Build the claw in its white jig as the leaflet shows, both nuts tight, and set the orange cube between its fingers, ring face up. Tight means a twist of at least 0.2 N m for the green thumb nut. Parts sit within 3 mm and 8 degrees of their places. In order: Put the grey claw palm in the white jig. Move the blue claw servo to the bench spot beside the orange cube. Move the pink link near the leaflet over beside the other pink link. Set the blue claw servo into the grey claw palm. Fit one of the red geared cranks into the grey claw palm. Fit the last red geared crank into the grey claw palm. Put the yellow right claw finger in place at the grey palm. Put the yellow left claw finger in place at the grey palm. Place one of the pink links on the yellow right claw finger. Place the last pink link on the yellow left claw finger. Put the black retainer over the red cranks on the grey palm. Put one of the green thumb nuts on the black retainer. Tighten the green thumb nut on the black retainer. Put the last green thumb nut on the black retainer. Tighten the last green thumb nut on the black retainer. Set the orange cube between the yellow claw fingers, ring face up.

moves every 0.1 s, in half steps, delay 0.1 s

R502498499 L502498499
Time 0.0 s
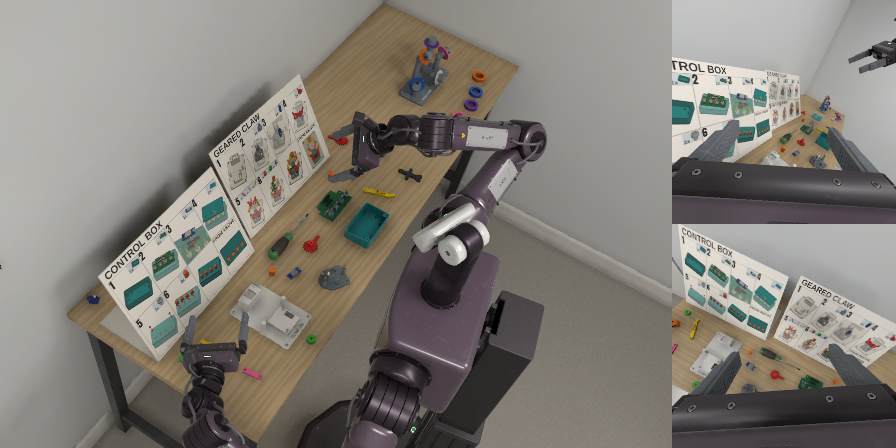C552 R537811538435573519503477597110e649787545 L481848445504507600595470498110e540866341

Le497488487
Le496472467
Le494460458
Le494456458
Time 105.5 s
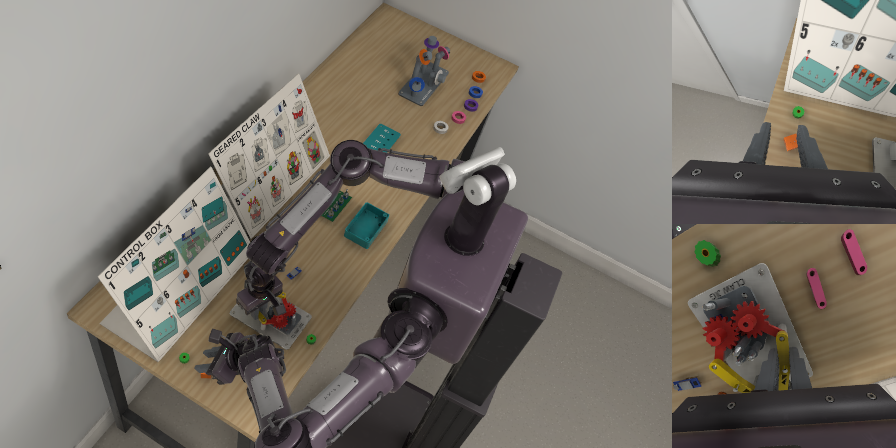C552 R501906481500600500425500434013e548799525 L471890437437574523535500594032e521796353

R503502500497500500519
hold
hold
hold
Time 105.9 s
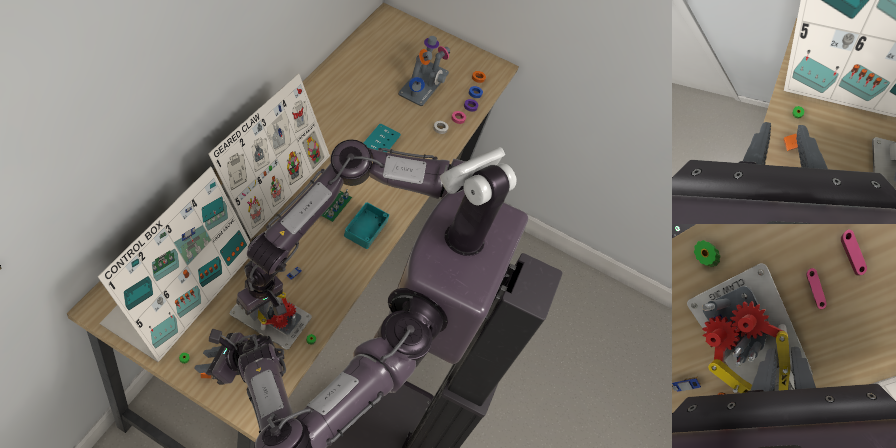C552 R501906481500600500425500434025e549799526 L471890437437574523535500594032e521796353

hold
hold
R504494502
R504488502
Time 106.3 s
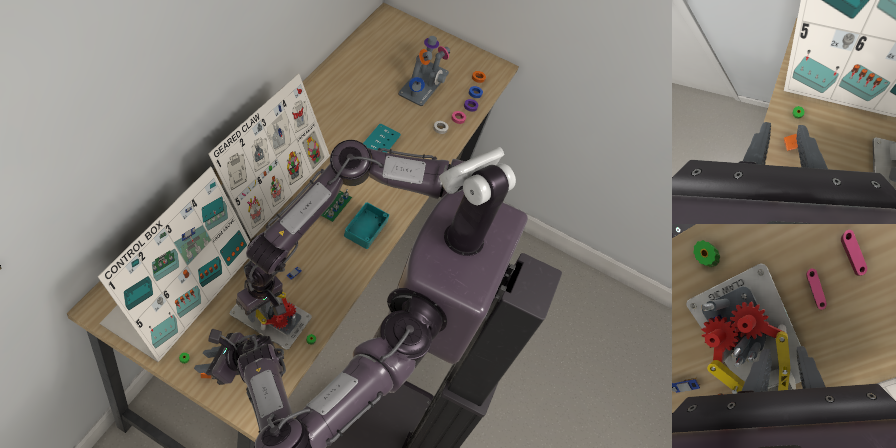C552 R501906481500600499425500434032e549800526 L471890437437574523535500594032e521796353

R503488500
hold
hold
hold
R504494502 L503496500
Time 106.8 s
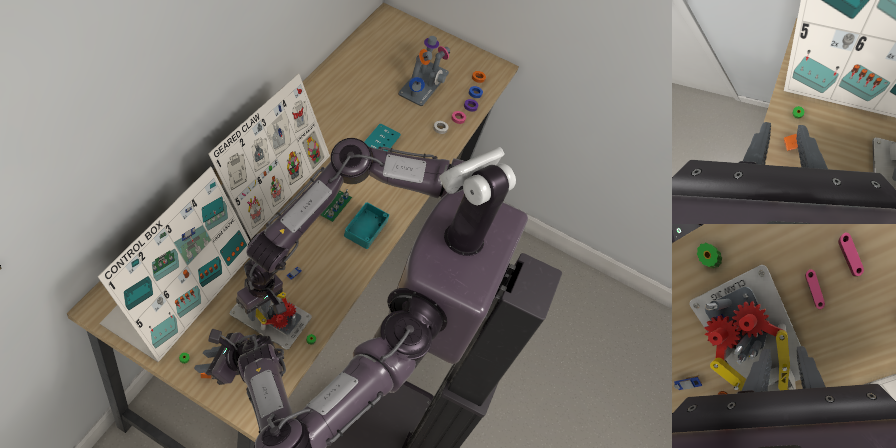C552 R501905481500600499425500434032e549799526 L471890437437574523535500594032e521796353

R504484502e499488496 L503484500e498486501
R503468503e498472494 L503466500e497468503
R501454502e498460494 L503452500e497456503
R503446500e499456496 L504446502e502458499
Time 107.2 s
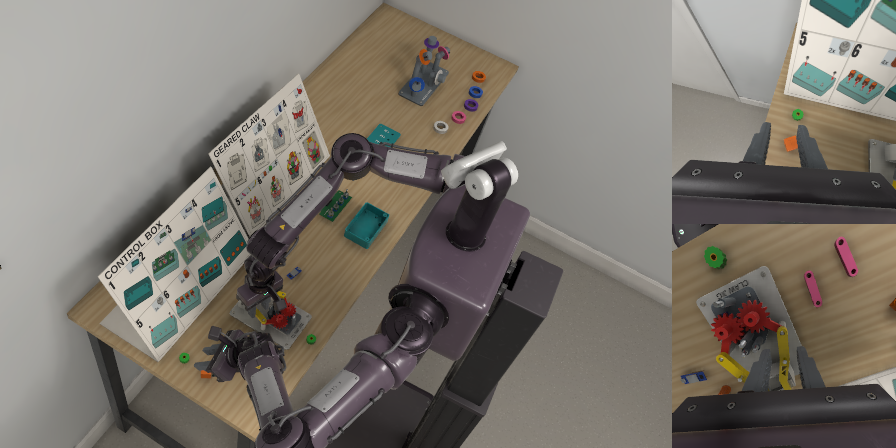C552 R501898481500600499425500434032e549793526 L471883437437574523535500594032e522790353

R504446502e499454496 L504448502e500456500
R504454502e499458496 L503454500e497454503
R503462500e499464493 L501462502e492456506
R503476500e498474491 L501476502e489466509
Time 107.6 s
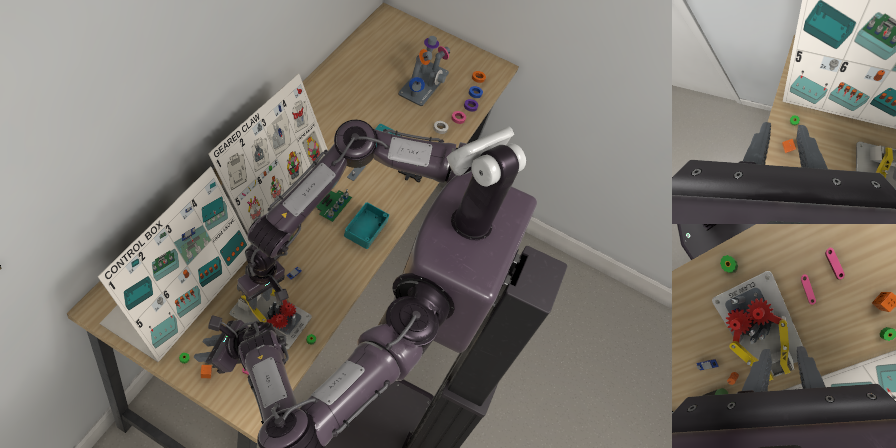C552 R501889481500600499425500434032e549785527 L471874437437574523535500594032e522783352

Re498492491 Le490484506
hold
hold
hold
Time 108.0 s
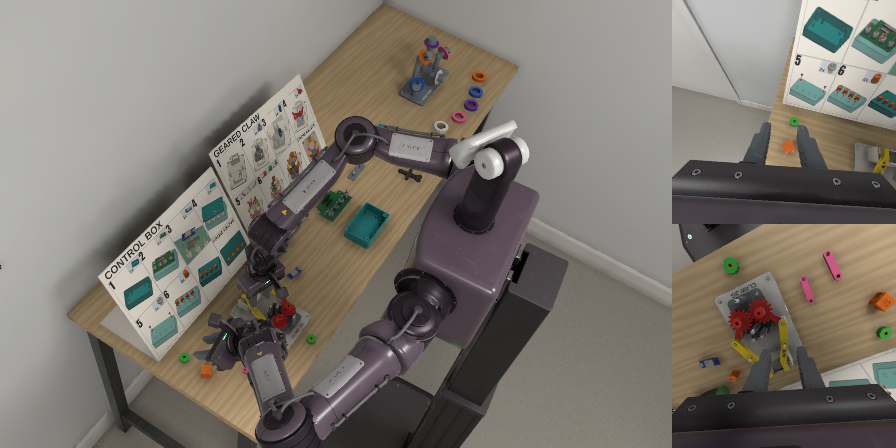C552 R501887481500600499425500434032e549781526 L471872437437575523535500594032e521778353

hold
R511498517497510503500 L515508508500502500503
R520498533491522505500 L527520517e489518509
R526496546485536507500 L538530523501504502500e489526515
R531494555482546510500 L547536531501506502500e486532517
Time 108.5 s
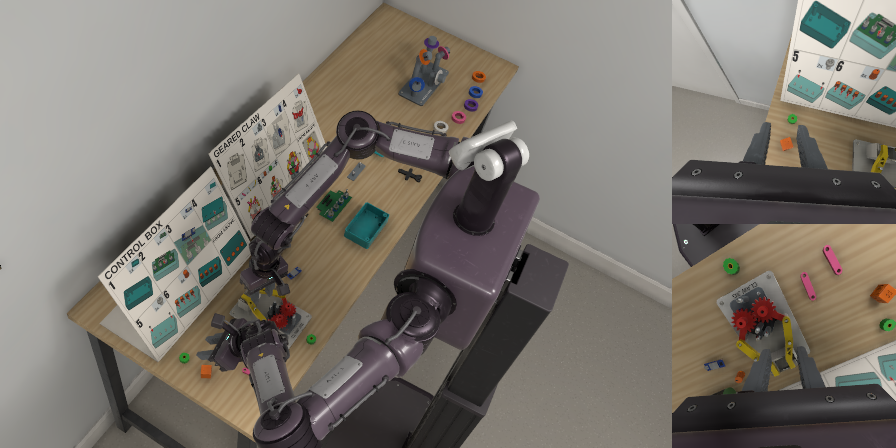C552 R503887484498600497420497440032e551781533 L473875438438575524535500593032e520780354

R533494558479554512500 L556544536500508503500e482542523
R533496558479556512500 L563554538500510503500e483554527
R531496555479558512500 L566558538501510502500e483560535
R530496551478558514500 L567560540503512503500e483566543
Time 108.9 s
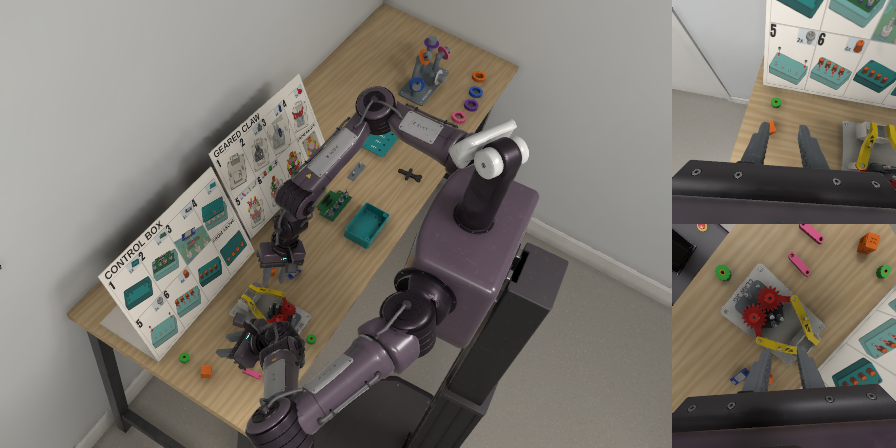C552 R511886498484597484403481483032e568785562 L487886447439574528542500591035e516792361

R528496549478558514500 L565560540503512503500e484568550
R528498552479558512500 L561558538501510502500e493568548
R528498552479558512500 L551552533501508502500e498560544
R528496549478558514500 L541548523
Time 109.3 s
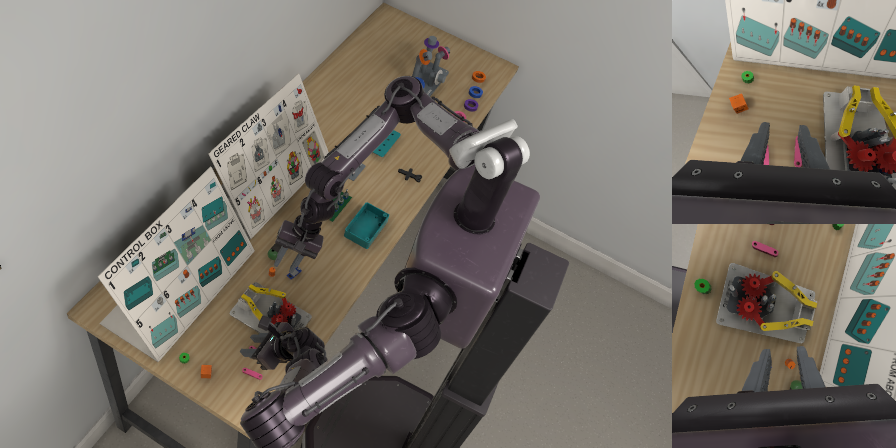C552 R517886509466592480409472530032e588789576 L500900455440573534549500587035e514807371

R527496548478558514500 L527540514501504502500
R526496549478558514500 L515530508
R526496549478558514500 L508518504
R527498548478558514500
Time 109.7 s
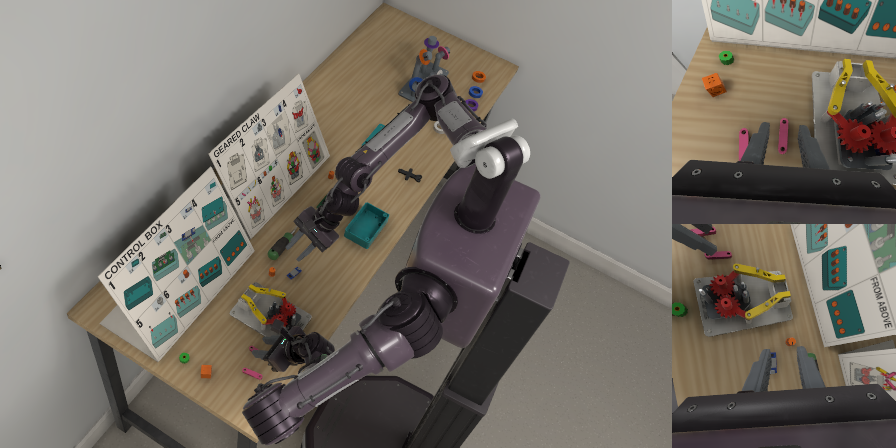C552 R522885519450585483431472567032e603792581 L505908458440572535551500586035e514812376

R528498549479556512500
R529498554479558512500
R528498555478558514500
R531500555478558514500
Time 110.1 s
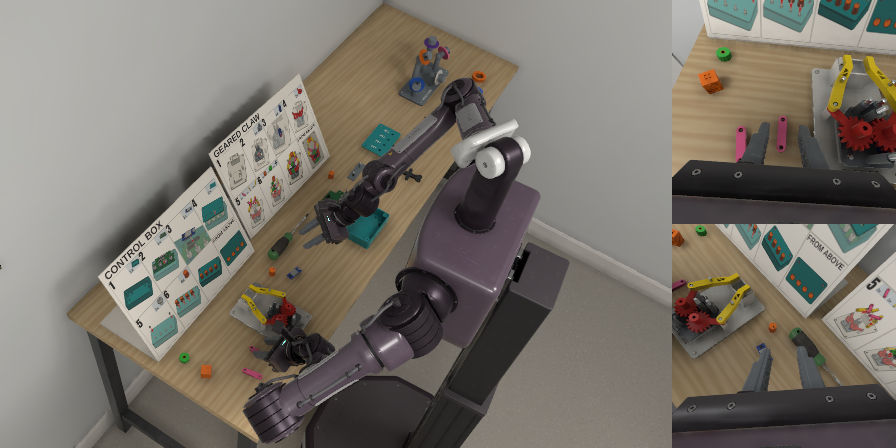C552 R528885530437578495470481593032e620794583 L505908458440572535551500586035e514813377

R533502561480556514500
R534508563482552513500e531498497
R528518549486538509500
R520524533494522505500
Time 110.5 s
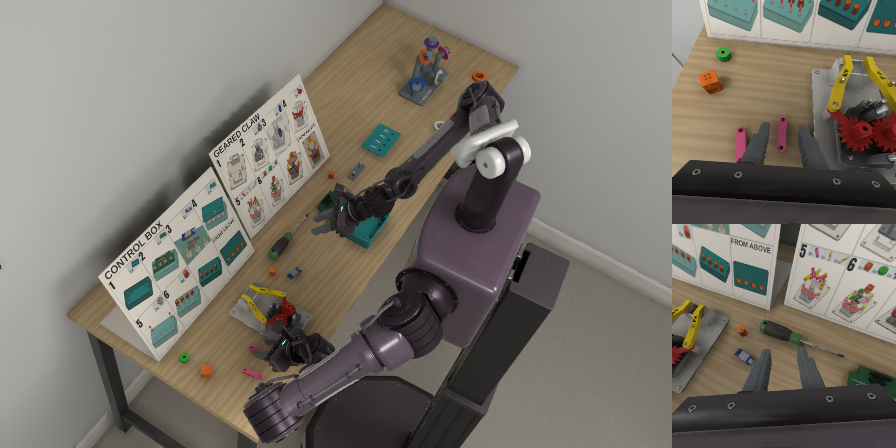C552 R536886545431571513516497599032e631794582 L505908458440572535551500586035e514812377

R511518517
R504504505498502501500
hold
hold
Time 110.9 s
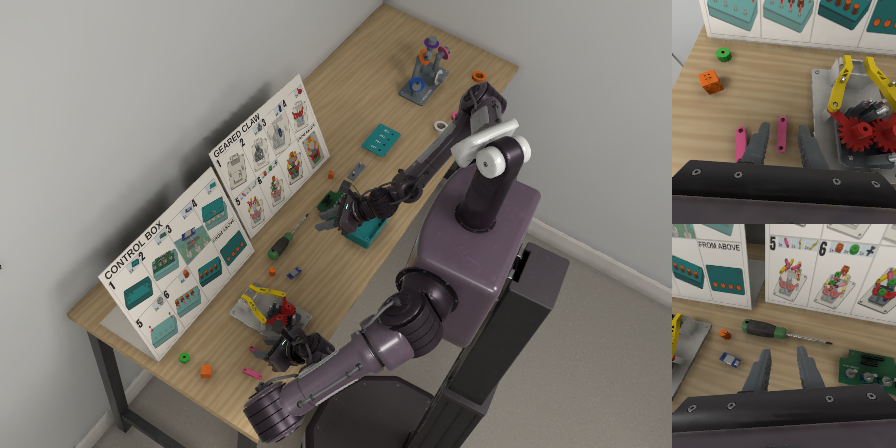C552 R538889549431571516523500597032e632794582 L505908459440572535551500586035e514812377

hold
hold
R499500496
hold
hold
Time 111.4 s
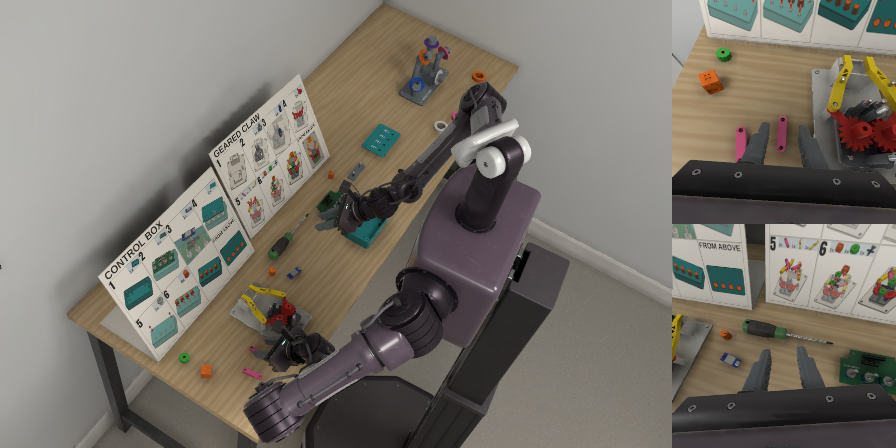C552 R537889548431571516523500597032e632795582 L505908459440572535551500586035e514812377

hold
L494508500
L488518502499498498500
L490522503
L494520502
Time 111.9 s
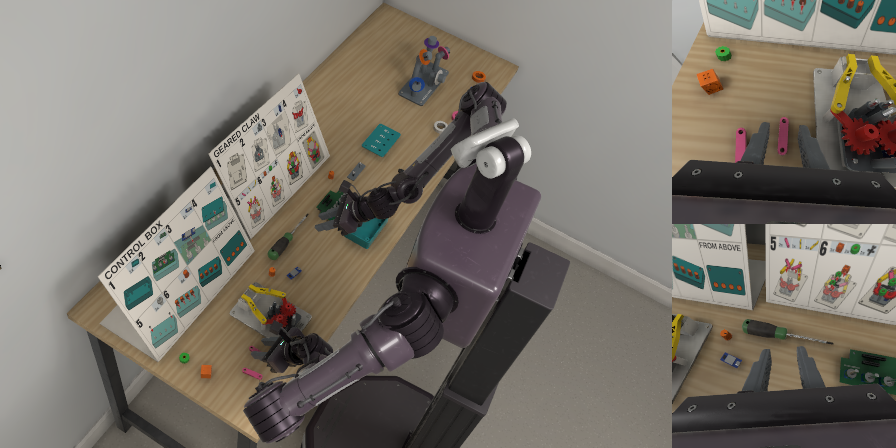C552 R537889548431571516523500597032e632795582 L503910459441573535550500586035e514813378

L500518500
L502514499
hold
hold
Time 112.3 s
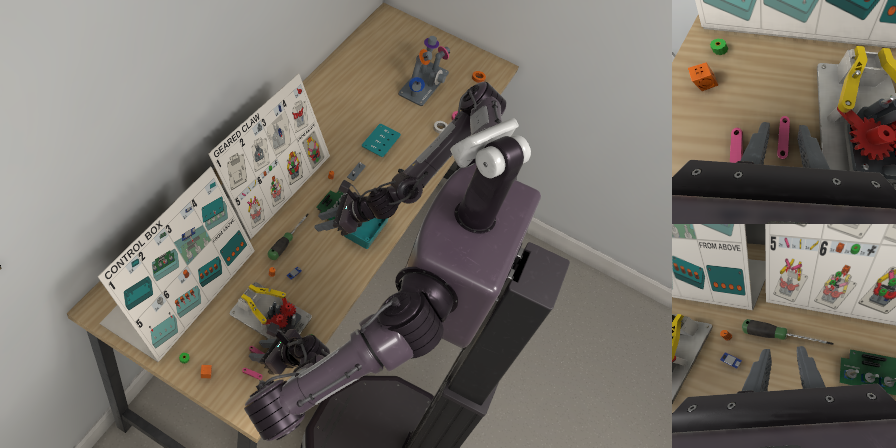C552 R537889548431571516523500597032e632795582 L502915459441573534550500587035e515815379

hold
L502498499500500500465
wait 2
R500498497
L502500499
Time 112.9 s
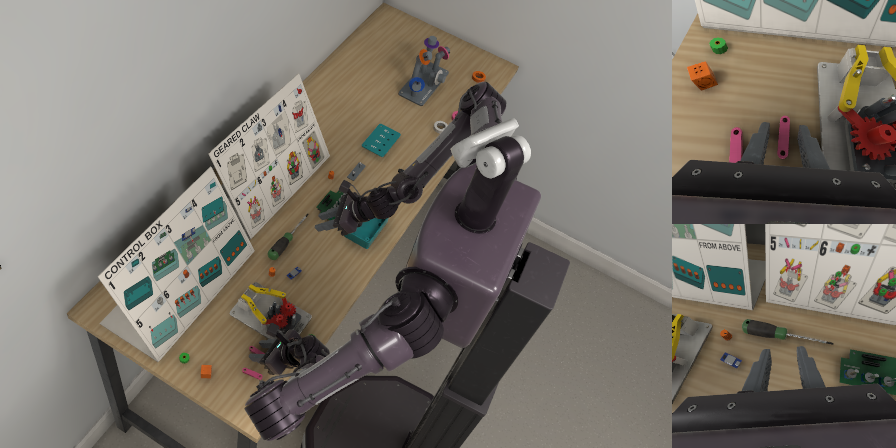C552 R537889548431571516523500597032e632795582 L502915459441573534550500587024e515815379

hold
hold
hold
L502492499
L502480499500502500500
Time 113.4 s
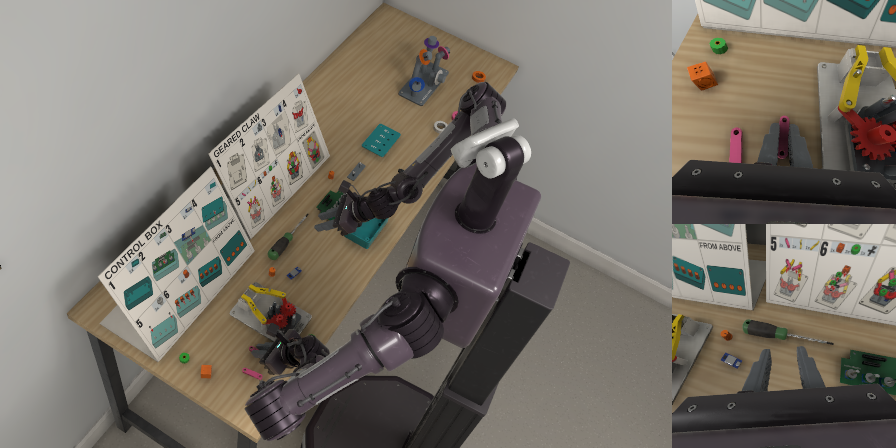C552 R537889548431571516523500597032e631795582 L502915459441573534550500587011e515815379

L501464504500508500500
L503452510501514502500
L506448523501522502500
L508448540500528500500
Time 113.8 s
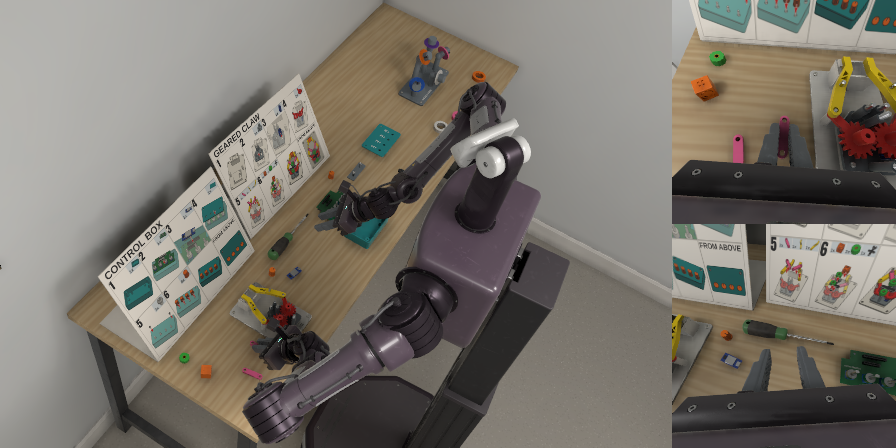C552 R537889548431571516523500597032e631795582 L503908461443573538555500584011e514811376

L508454553500532500500
L510462559500534500500
L512472561500534500500
L511478563500534500500e478484526
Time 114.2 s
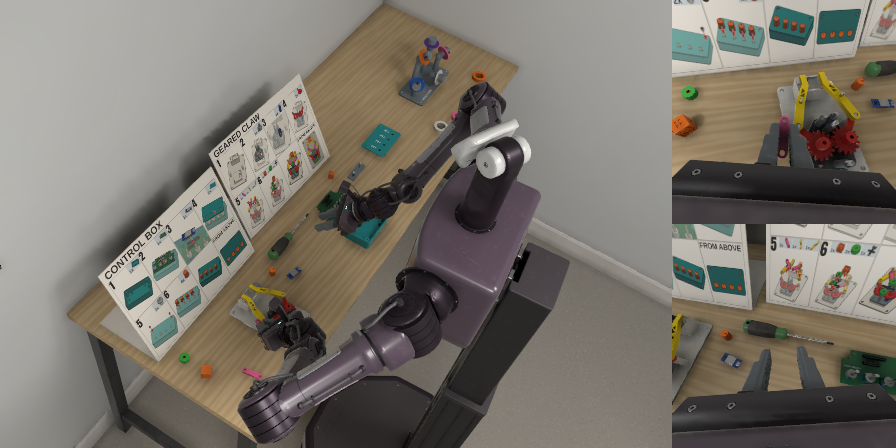C552 R537889548431571516523500597032e631795582 L505898472453573550573500568011e512805374

L513482565500534500500
L512486568500532500500
L513492565500528497500
L511502553499520498500
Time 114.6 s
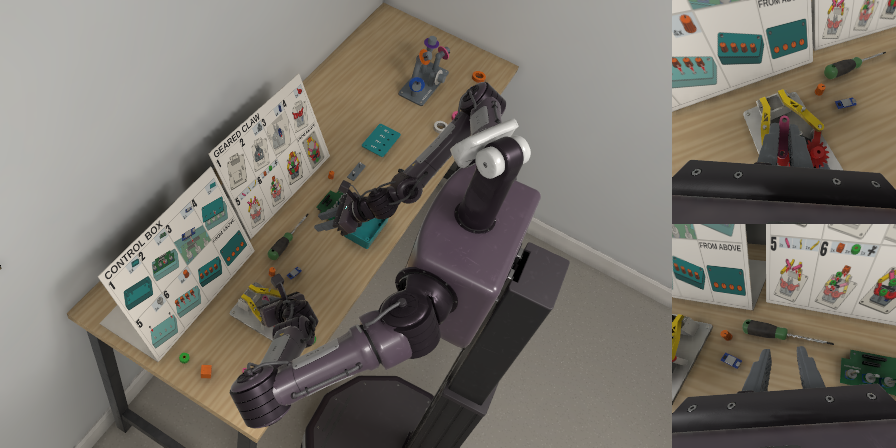C552 R537889548431571516523500597032e632795582 L507894488468573561589500545011e506803383

L510512536500512500500
L504518517
L503516503
hold
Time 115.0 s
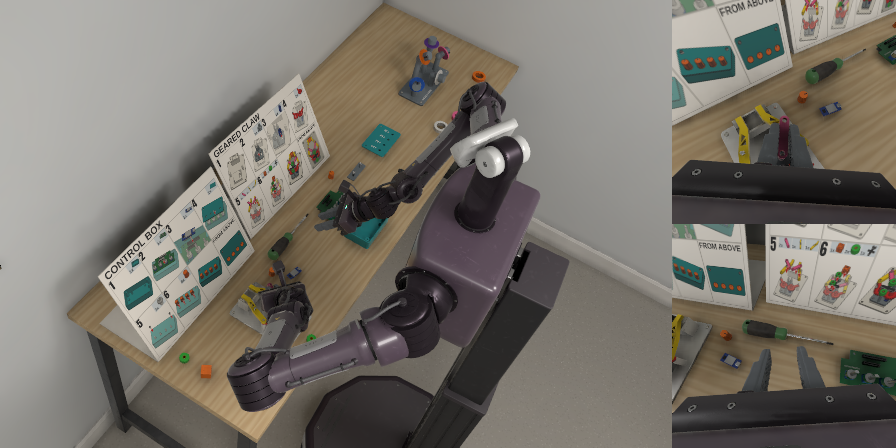C552 R537889548431571516523500597032e632795582 L509897496474573563592500538011e505805389

hold
hold
L500498497501502502500
L500500497504502502500
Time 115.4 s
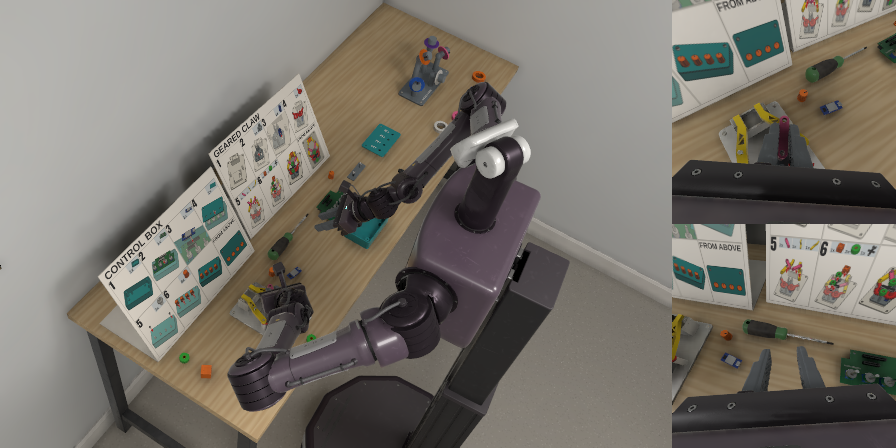C552 R537889548431571516523500597032e632795582 L509897495474573564593500538011e506805389

L502502496
L502502496
L500502497
L502504499
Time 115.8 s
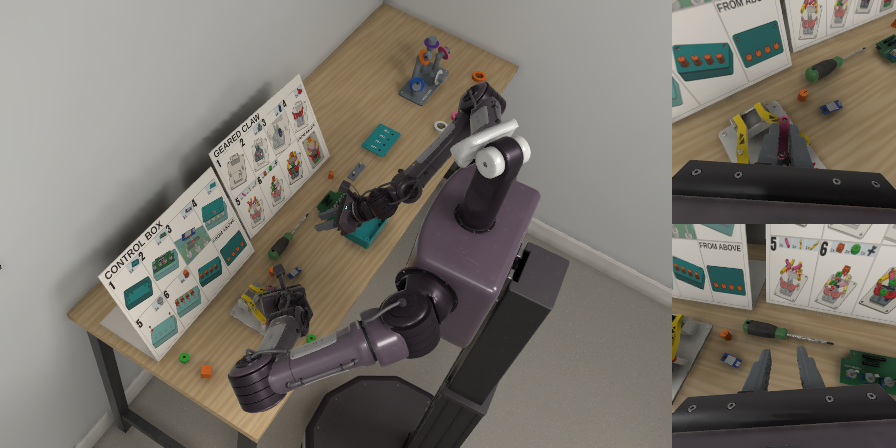C552 R537889548431571516523500597032e632795582 L509898495474572565593500538011e506806388

L502504499
L500506497
L502506499
L502506499
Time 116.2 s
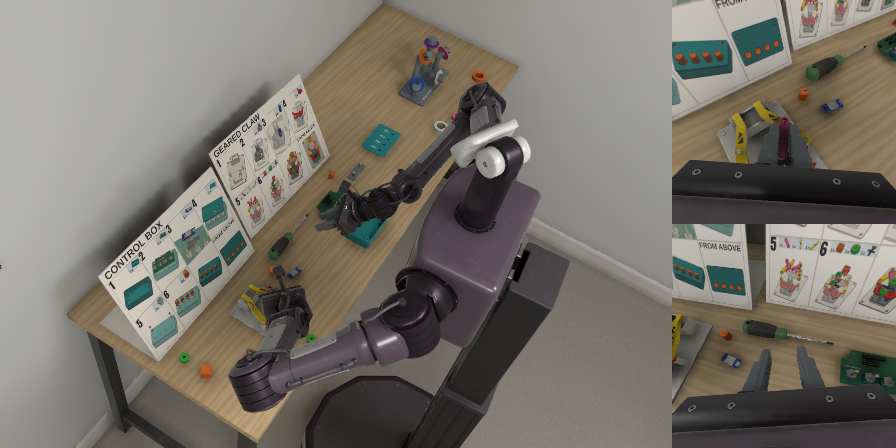C552 R537889548431571516523500597032e632795582 L509899495474572565593500538011e506806388

L500506497
L500506497
L502506499
L502506499
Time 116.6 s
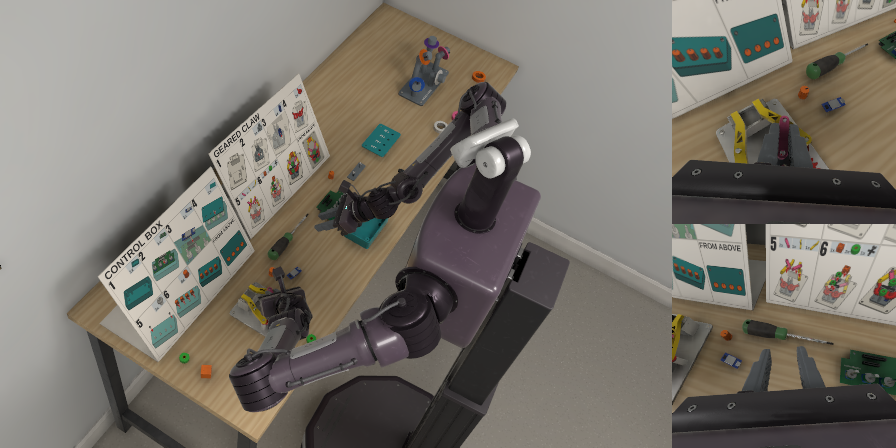C552 R537889548431571516523500597032e632795582 L509901495474572565593500538011e506807389

L502504499
hold
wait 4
L500504497
L500506497
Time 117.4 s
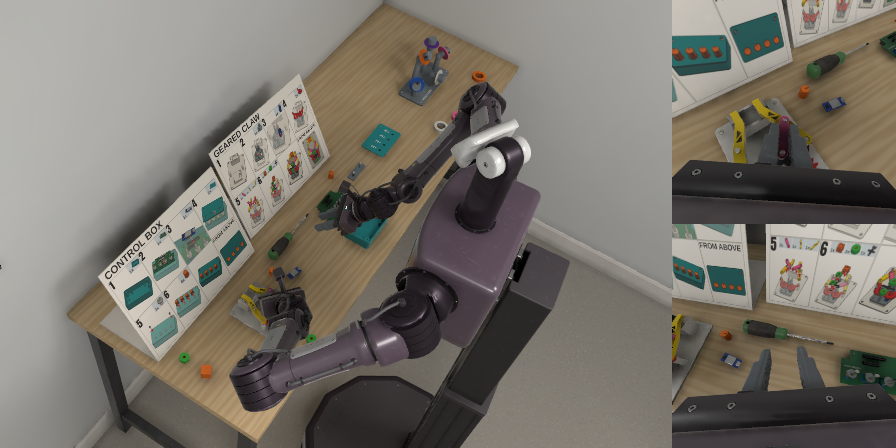C552 R537889548431571516523500597032e632795582 L509901495474572565593500538011e506807389

hold
L500506497
L502506499500502500500
hold
hold
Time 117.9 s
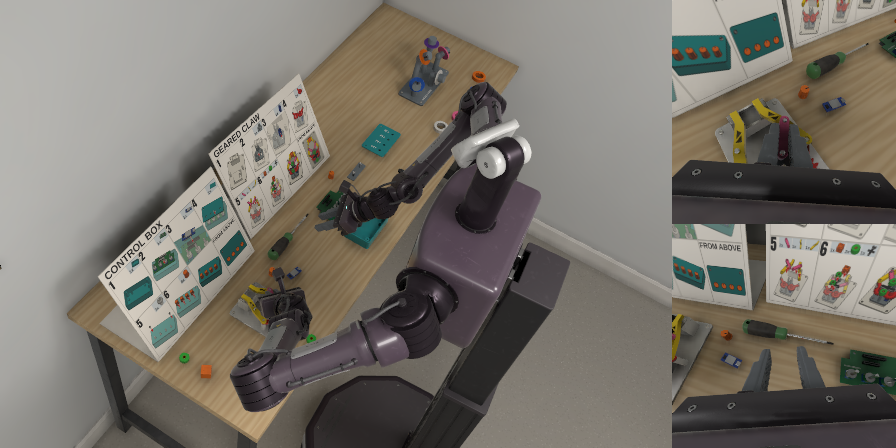C552 R537889548431570516523500597032e632795582 L509901495474571565593500537011e506807389

L502500499500500500500
hold
hold
hold
